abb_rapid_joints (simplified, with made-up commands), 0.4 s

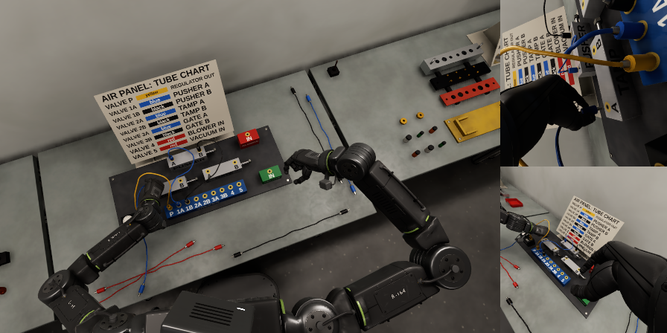R joints 91 78 -76 117 116 -63 10, 430 -220 379, -25 35 -90, 82 58 0, 14, tips 12 21 105, 13 58 105, 5 37 62, -8 34 56, -18 33 50. L joints 29 51 -59 110 -4 -61 19, 530 258 89, 41 58 -70, -81 58 0, 3, tips 15 -29 104, 13 -52 106, 6 -38 55, -8 -36 49, -18 -35 44. Torso joints 847. Base. Camera 160 -85 1220, 35 -3 -94, -9 -100 -1
T_ROB_R: MoveAbsJ [90.8,78.0,-76.1,116.8,116.0,-63.2,10.4], v10, fine, tool0;
T_ROB_R: g_MoveTo 13.9;
T_ROB_R: Set_thumb [12.4,20.7,104.6];
T_ROB_R: Set_index [12.7,57.7,105.4];
T_ROB_R: Set_middle [5.3,36.7,62.2];
T_ROB_R: Set_ring [-8.3,33.9,55.6];
T_ROB_R: Set_little [-17.8,33.0,49.8];
T_ROB_L: MoveAbsJ [29.0,50.6,-59.4,110.2,-4.4,-60.9,18.7], v10, fine, tool0;
T_ROB_L: g_MoveTo 3.3;
T_ROB_L: Set_thumb [14.6,-28.7,104.4];
T_ROB_L: Set_index [12.9,-51.8,105.5];
T_ROB_L: Set_middle [5.5,-37.5,54.6];
T_ROB_L: Set_ring [-8.2,-35.6,48.5];
T_ROB_L: Set_little [-17.8,-34.7,44.0];
Set_torso [847.4];
Set_base [0.0,0.0,0.0];

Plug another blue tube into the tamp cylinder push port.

T_ROB_R: g_MoveTo 14.4;
T_ROB_R: Set_thumb [12.5,20.4,104.9];
T_ROB_R: Set_index [12.1,58.3,105.4];
T_ROB_R: Set_middle [5.2,36.6,62.2];
T_ROB_R: Set_ring [-8.3,34.0,55.4];
T_ROB_R: Set_little [-17.3,33.1,49.0];
T_ROB_L: MoveAbsJ [29.0,49.8,-59.9,108.9,-3.9,-61.0,17.9], v30, fine, tool0;
T_ROB_L: g_MoveTo 0.0;
T_ROB_L: Set_thumb [14.1,-36.0,102.3];
T_ROB_L: Set_index [13.9,-44.0,103.4];
T_ROB_L: Set_middle [5.5,-37.6,54.8];
T_ROB_L: Set_ring [-8.3,-35.7,47.8];
T_ROB_L: Set_little [-18.0,-34.6,43.8];
